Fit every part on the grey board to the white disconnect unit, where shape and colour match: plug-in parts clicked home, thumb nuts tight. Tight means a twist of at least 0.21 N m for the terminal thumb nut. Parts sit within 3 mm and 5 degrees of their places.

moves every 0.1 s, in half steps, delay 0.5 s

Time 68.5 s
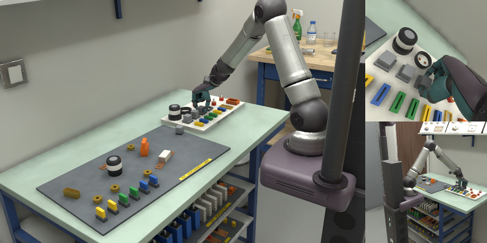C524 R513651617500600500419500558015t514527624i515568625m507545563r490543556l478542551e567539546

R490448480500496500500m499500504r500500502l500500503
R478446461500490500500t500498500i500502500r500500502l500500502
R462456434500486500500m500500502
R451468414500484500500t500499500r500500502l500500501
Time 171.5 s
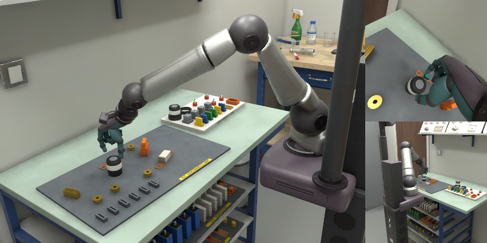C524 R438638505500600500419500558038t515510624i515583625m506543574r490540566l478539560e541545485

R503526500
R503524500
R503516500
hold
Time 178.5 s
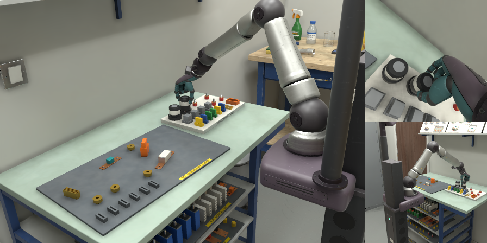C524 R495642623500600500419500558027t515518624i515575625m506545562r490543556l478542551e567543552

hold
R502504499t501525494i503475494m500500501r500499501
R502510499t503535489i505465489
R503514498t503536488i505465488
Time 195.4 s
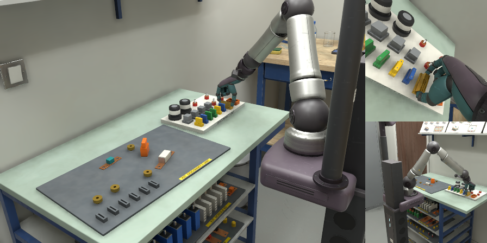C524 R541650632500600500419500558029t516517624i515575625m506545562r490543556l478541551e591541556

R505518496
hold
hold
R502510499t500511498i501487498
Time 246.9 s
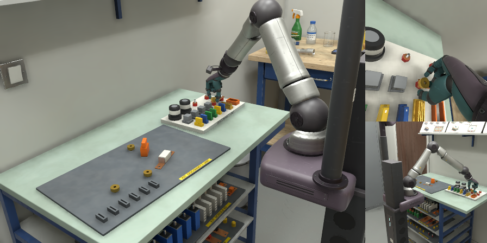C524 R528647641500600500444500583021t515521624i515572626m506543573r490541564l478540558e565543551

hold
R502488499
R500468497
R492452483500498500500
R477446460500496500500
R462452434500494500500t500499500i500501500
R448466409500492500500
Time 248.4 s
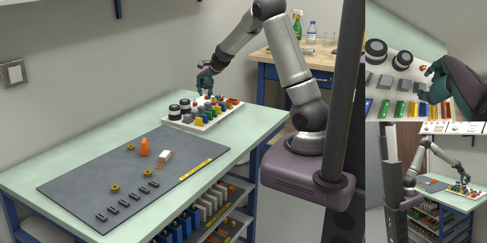C524 R516636621500600500440500580023t515521624i515573626m506544574r490540566l478539559e564535534

R438500383500494500500
R438498383500492500500e481504419
R440498382500492500500
R438498383500492500500
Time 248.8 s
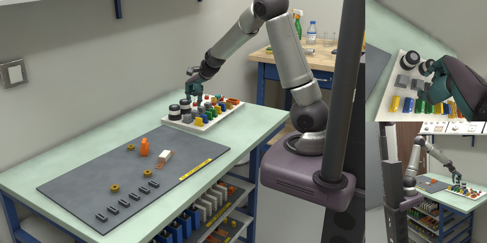C524 R504636601500600501436499577023t515521624i515573626m506544574r490540566l478539559e562532521

R440500382500492500500
R440498382500492500500
R440500382500492500500
R440498382498492501500
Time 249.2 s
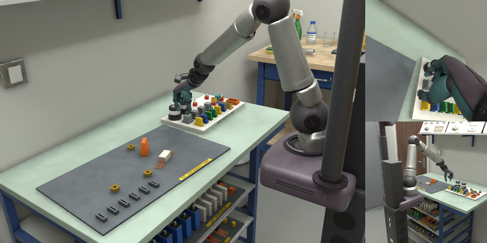C524 R493636580500600500433500575023t515521624i515573626m506544574r490540566l478539559e559531508

R443498383498492501500
R444498381500492500500
R444498381500494500500
R443500380500494500500
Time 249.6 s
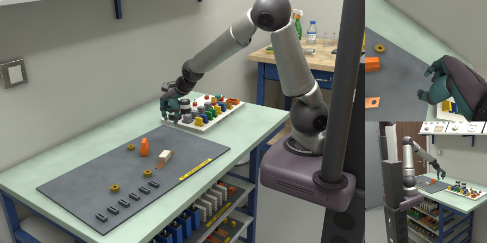C524 R481636559500600500430500571023t515521624i515573626m506544574r490540566l478539559e557534493

R444498381498494501500
R444498381498492501500
R446498383500492500500e491540439
R444500381500492500500e489544440
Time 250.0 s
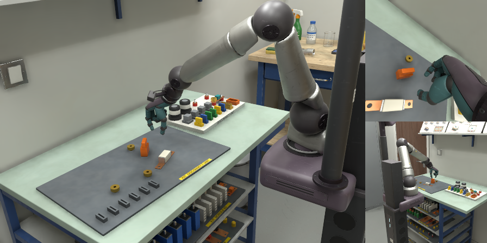C524 R470636538500600500427500568023t515521624i515573626m506544574r490540566l478539559e555537480

R447502382500492500500e487546444
R447508382498492501500
R453520392498494501500
R459536408498494501500
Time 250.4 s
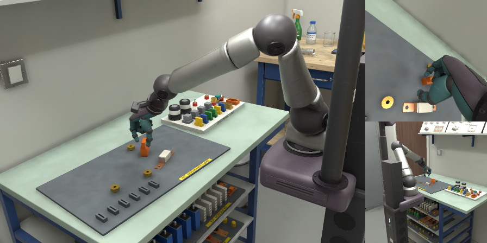C524 R460636516500600500424500565023t515521624i515573626m506544574r490540566l478539559e554543468

R472548431500494500500
R483554458
R491544479
R498524491498498501500
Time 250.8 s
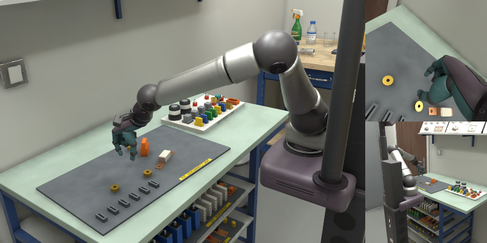C524 R450637495500600500421500561023t515521624i515573626m506544574r490540566l478539559e552551458

R502508499
hold
hold
hold
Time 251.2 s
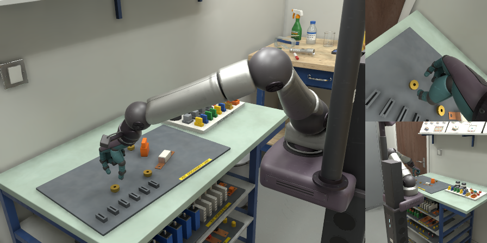C524 R443645481500600501419500559023t515521624i515573626m506544574r490540566l478539559e548559452

hold
hold
R504496502
hold
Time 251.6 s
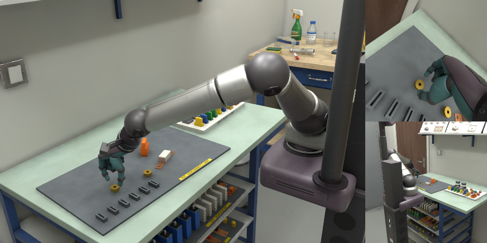C524 R443648480500600500418500558023t515521624i515573626m506544574r490540566l478539559e547561452

R504496502
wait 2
R503510500
R503520500
R503526500
R503524500
R503522500
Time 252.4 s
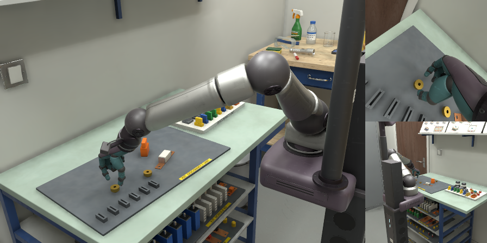C524 R443648480500600500418500558023t515521624i515573626m506544574r490540566l478539559e547560452

R503520500
hold
hold
hold
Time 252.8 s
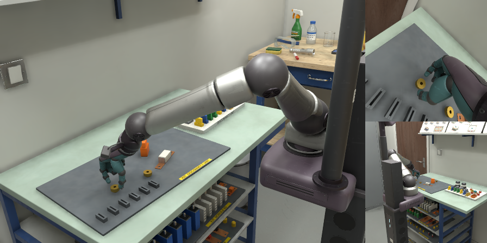C524 R443651480500600500418500558023t515521624i515573626m506544574r490540566l478539559e547562451

Rt500504500i500494500
hold
Rt500504500i500494499
Rt500503500i500494499
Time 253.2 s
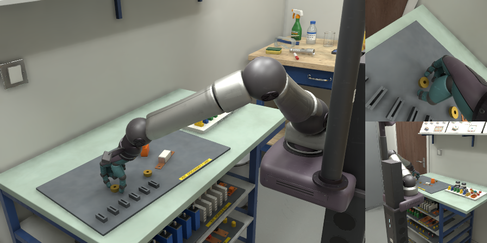C524 R443655480500600500418500558023t515521624i515573626m506544574r490540566l478539559e545563451

Rt500503500i500495500
Rt500503500
Rt500501500i500499500
Rt500505499i500495498m500500499r500500499l501500499
Rt501509498i501491497m500500497r500500497l501500497
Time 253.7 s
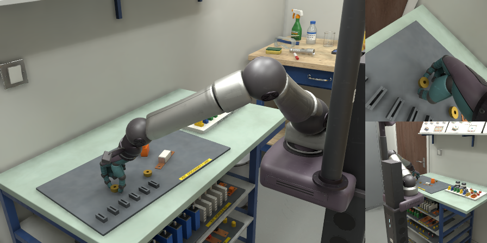C524 R443655480500600500418500558016t515525624i515568625m506544574r490540566l478539559e545563451

Rt501511497i502490497
Rt501512497i502490497m500500497r500500497l501500497
Rm500500497r500500497
Rt501510498m500500497l500500498
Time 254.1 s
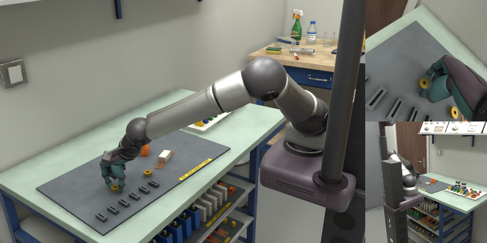C524 R443654480500600500418500558014t515526624i515565626m506544574r490540566l478539559e545563451

Rm500500497r500500497l500500498
hold
Rm500500497r500501497l500501498
R503496500
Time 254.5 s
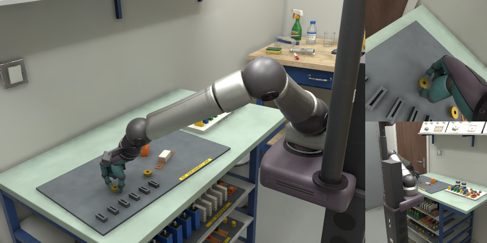C524 R443655480500600500418500558012t515527624i516564625m506544571r490540563l479539556e545563451

R504478502m500500497l500501498
R504454505m500501498r500501499l500501499
R509430518
R518418537
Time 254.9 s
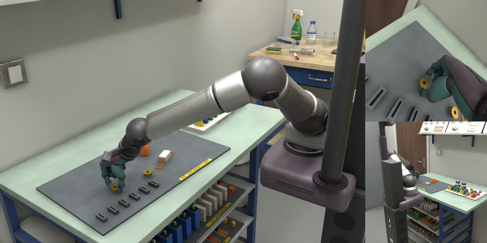C524 R443654480500600500418500558012t515527624i516564625m507544567r490540559l479539554e545563451

R530416562m500500499r499501499l500501499
R540424588e531442544
R550442608
R554460617
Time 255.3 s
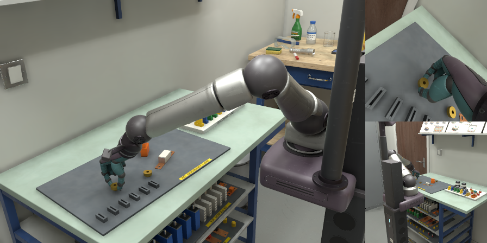C524 R443651480500600500418500558012t515527624i516564625m507544564r490541557l478541552e547562451

R558476622
R559488623
R561496625502500499500
R561498625
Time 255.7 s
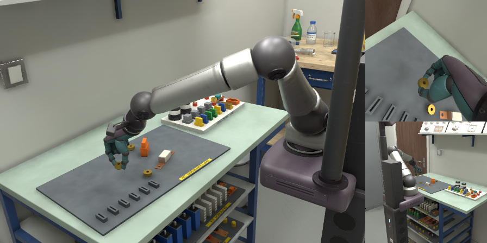C524 R447637490499600500418500558012t516527624i516564625m507545563r490542556l478542551e552552458

R563498625
R562498624
R565498624
R564498623
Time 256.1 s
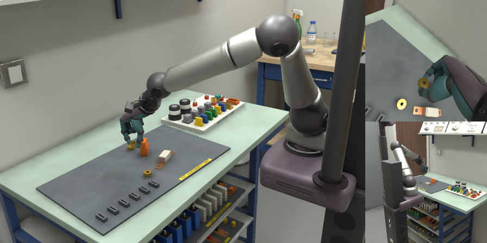C524 R457632511500600500418500558012t516527624i516564625m507545562r490542556l478542551e556542469

R566498623500502500500
R566498623
R568498622
R568496622
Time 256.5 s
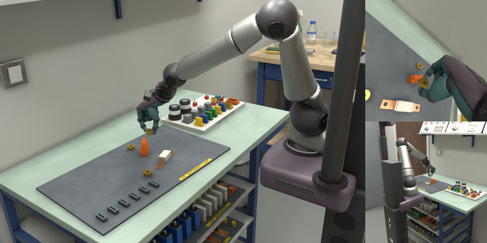C524 R468632534500600500418500558012t516527624i516564625m507545562r490542556l478542551e559535484

R568498622e515494569
R570498620e511498567
R570498620e510502566
R571498619e507506565
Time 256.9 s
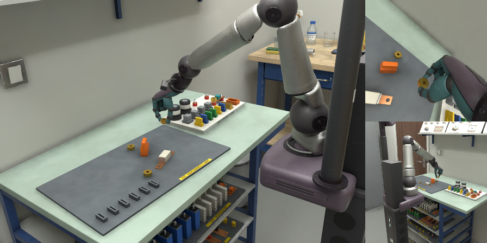C524 R479632556500600500419500558012t516527624i516564625m507545562r490542556l478542551e562531499

R572498621
R571498619
R573498618
R574498617
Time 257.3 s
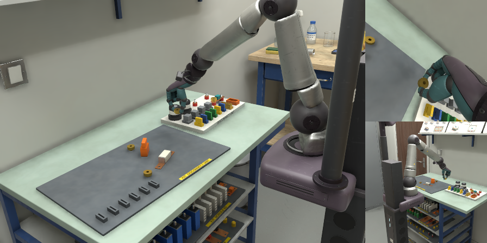C524 R490632577500600500419500558012t516527624i516564625m507545562r490542556l478542551e565530512

R574498617
R574498617
R576498616e498530572
R576498616
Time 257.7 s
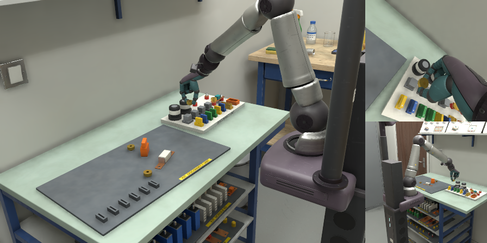C524 R503632599500600500419500558012t516527624i516564625m507545562r490542556l478542551e566531524

R576500613
R575504611
R571512602
R563522588
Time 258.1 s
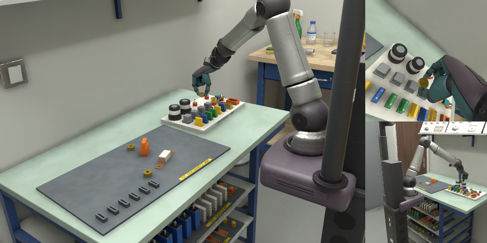C524 R515632620500600500419500558012t516527624i516564625m507545562r490542556l478542551e567535536

R546534563
R530538542
R516528521
hold
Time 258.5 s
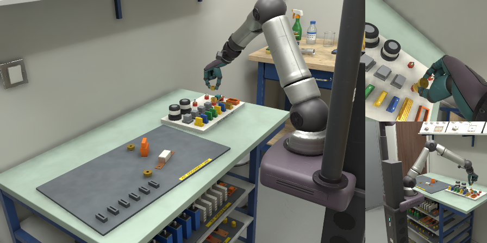C524 R529632640500600500419500558012t516527624i516564625m507545562r490542556l478542551e567541550

hold
hold
hold
hold
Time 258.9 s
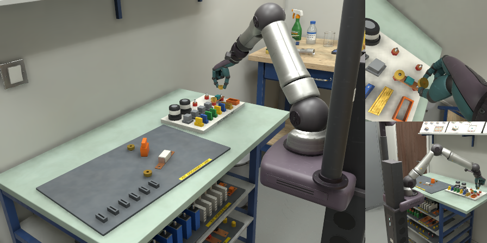C524 R538638654500600500419500558012t516527624i516564625m507545562r490542556l478542551e570549561

R499498496
hold
R498498497
hold
hold
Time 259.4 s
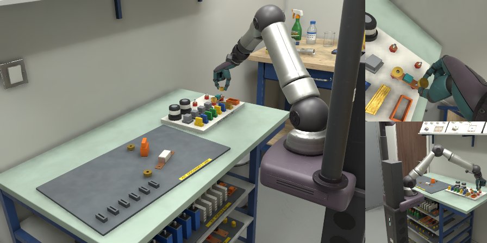C524 R538640655500600500419500558012t516527624i516564625m507545562r490542556l478542551e570550562

hold
R500512497
R502522499
R500524500
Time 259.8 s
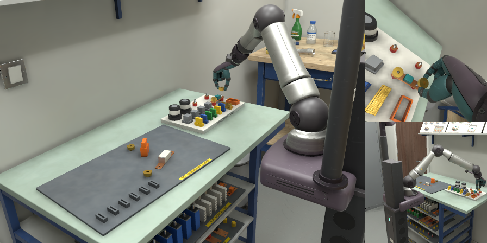C524 R538640655500600500419500558012t516527624i516564625m507545562r490542556l478542551e570549562

R501516502
R500510503
R501510504
R501510502e492510506
R502508499
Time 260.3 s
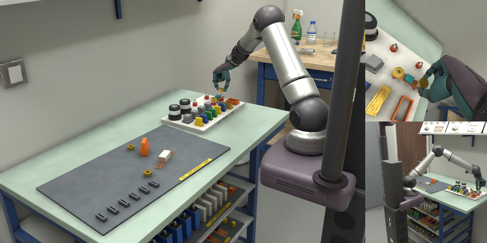C524 R538642655500600500419500558012t516527624i516564625m507545562r490542556l478542551e570550563

R499504496
hold
hold
hold
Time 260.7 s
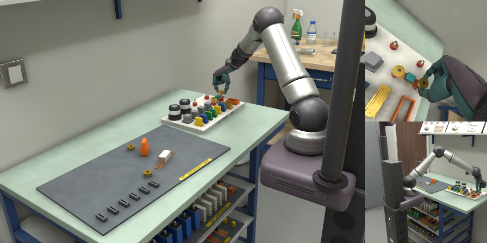C524 R538644656500600500419500558012t516527624i516564625m507545562r490542556l478542551e570552565

Rt500509498i501493498r500501500
Rt500503499i500498499r500501500
Rt500499500i500501500r500499500
Rt500497500i500503500r500499500
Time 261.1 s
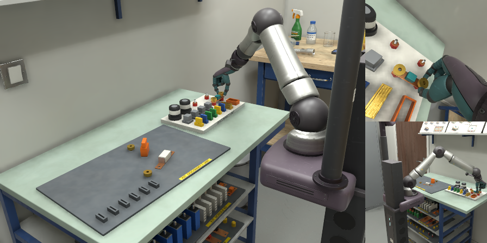C524 R538646656500600500419500558013t516527624i516564625m507545562r490543556l478542551e569552565

R502498499
hold
R502500493
R501502474i500501500m500499505r500498502l500499501
R504504462i500502500m500498507r500499506l501498505
R521502489500498500500m500498507r500499506l500499504
R536500530m500500505l500499502
R520500555i499499500r500500502l500500502
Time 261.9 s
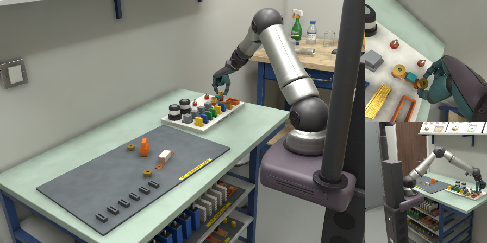C524 R538646656500600500419500558017t515524624i516567625m507545562r490542556l478542551e569552565

R492500549i499495500r500500502
R457500500
R447498457t500501500i500499500m500500502r500500502l501500502
R478496439t500501500
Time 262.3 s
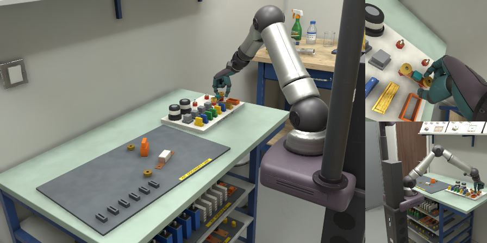C524 R539646652500600500418500558018t515524624i516572625m507543570r490540562l478540555e570550563

R513498447
R548498496t503505500l500499501e516494501
R553500540t501501500r500500501
R521500557l500500501
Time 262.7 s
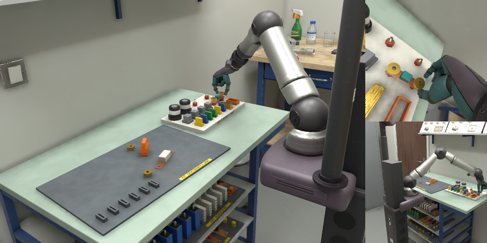C524 R537647658500600500418500558019t513522624i515569625m507543572r490540564l478540556e569555567

R491500547
R457498500
R449498456
R478498439m499500501
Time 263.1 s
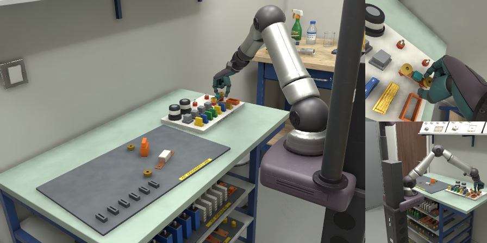C524 R539646652500600500418500558018t515525624i516571626m507543573r490540565l479539558e570550563

R510498447t505504500
R545498496t503504500
R555498539t500501500
R524500557
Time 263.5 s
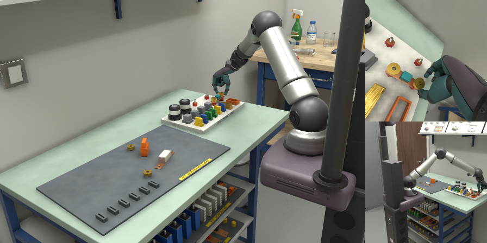C524 R537647658501600500418500558019t512522624i515569625m507543573r490540566l478540559e569555567

R491500547
R456500501e472510499
R449498456e471482472
R480496437
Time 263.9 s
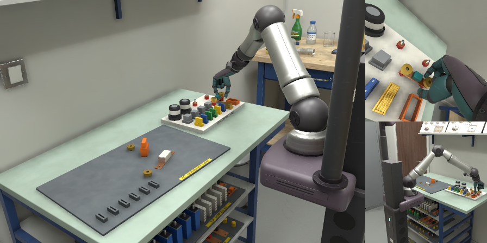C524 R539646652500600500418500558018t516524625i516571626m506543574r490540566l478540559e570550563

R511498446t506504500
R545498496t504505499
R553500540t501501500
R522500559
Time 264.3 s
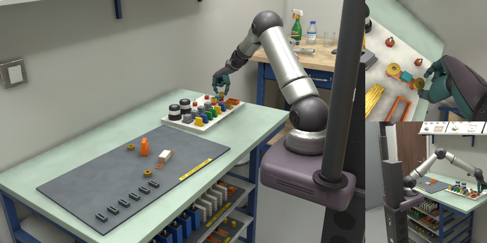C524 R537647658501600500418500558019t512522625i515569625m506543574r490540566l478540559e569555568

R491500547
R456498498t499500500
R449498456
R480496437
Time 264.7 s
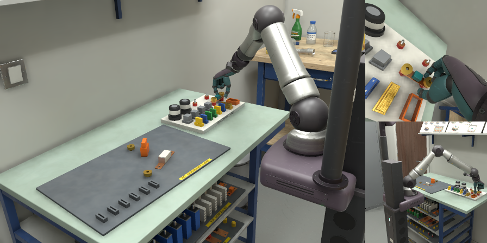C524 R539647652500600500418500558018t516525624i516571626m506543574r490540566l478540559e570550563

R513498447t506504500
R545498496t504505499
R553500540t501501500e513522527
R521500557
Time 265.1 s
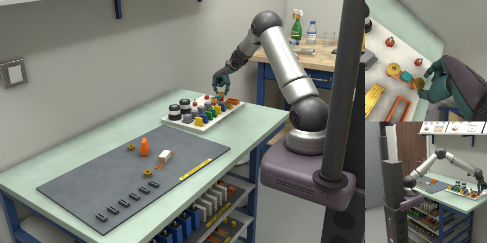C524 R537647658501600500418500558019t512522625i515569625m506543574r490540566l478540559e569555568

R491500547
R456498498
R449498456
R480498437
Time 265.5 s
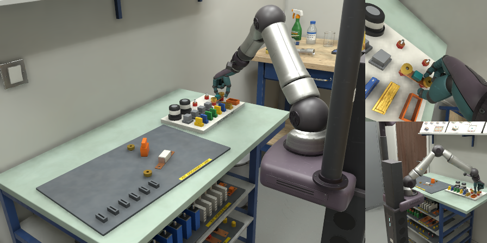C524 R539647652500600500418500558018t516525624i516571626m506543574r490540566l478540559e570550563

R511498449
R545498496t503505499
R553498540t501501500
R523500556
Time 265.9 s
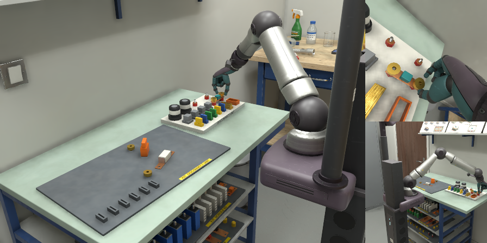C524 R537647658501600500418500558019t512522625i515569625m506543574r490540566l478540559e569555568

R491500547t499500500
R457500500e472510499
R449498456
R478496439
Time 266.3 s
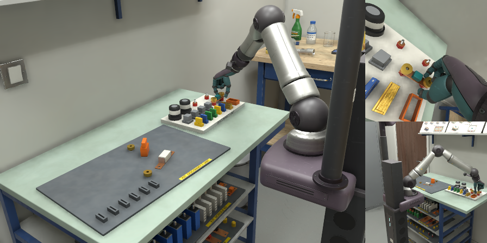C524 R539647652500600500418500558018t515525624i516571626m506543574r490540566l478540559e570550563

R511496446t506504500
R545498496t505505500
R553500540t501501500
R522500559
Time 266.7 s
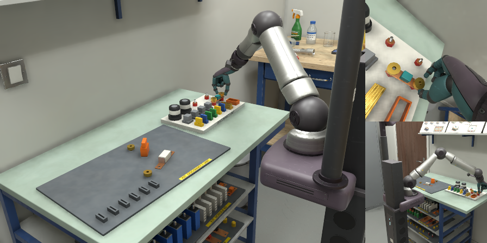C524 R537647658501600500418500558019t512523624i515569625m506543574r490540566l478540559e569555568

R491500547
R456500498
R446498459
R461496452
